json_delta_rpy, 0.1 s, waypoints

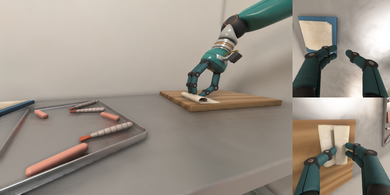R 496 -313 896, 4 48 -87, 9 87 48, 21, tips 0 -20 145, 12 18 147, -12 18 147. L 495 322 938, 24 0 -97, -97 1 -24, 21, tips 0 20 145, 12 -18 147, -12 -18 147. Base. Head -18 12. Camera 183 -29 957, 93 -30 -21, -31 -95 0

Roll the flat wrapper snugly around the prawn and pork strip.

{"right": {"position": {"x": 1.0, "y": 0.6, "z": 0.0}, "rotation": {"roll": -0.9, "pitch": -0.1, "yaw": 0.0}, "grip": 0.21, "thumb": {"thumb_x": 0.0, "thumb_y": -2.5, "thumb_z": 0.3}, "index": {"index_x": 0.0, "index_y": 1.6, "index_z": 0.0}, "middle": {"middle_x": 0.0, "middle_y": 1.3, "middle_z": 0.0}}, "left": {"position": {"x": -0.4, "y": -0.9, "z": 0.1}, "rotation": {"roll": -0.4, "pitch": 0.0, "yaw": -0.1}, "thumb": {"thumb_x": 0.0, "thumb_y": 0.1, "thumb_z": 0.0}, "index": {"index_x": 0.0, "index_y": 0.4, "index_z": -0.4}, "middle": {"middle_x": 0.0, "middle_y": -0.1, "middle_z": 0.3}}, "base": {"forward": 0.4, "left": 0.1, "turn_left": 0.0}}
